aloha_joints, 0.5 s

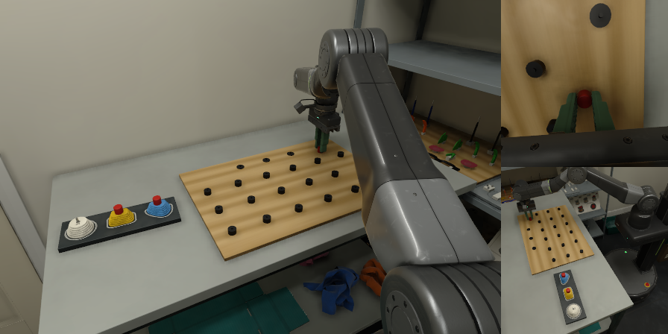R joints 19 75 28 0 76 -108, 746 -299 31, 1 0 -100, 100 0 1, 19. Torso joints 447. Base. Camera -32 250 519, 80 -31 -52, -37 -93 -2
[0.325, 1.308, 0.492, 0.003, 1.334, -1.892, 0.17, 0.447, 0.000, 0.000, 0.000]

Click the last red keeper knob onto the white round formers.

[0.321, 1.254, 0.489, 0.003, 1.391, -1.888, 0.10, 0.447, 0.000, 0.000, 0.000]
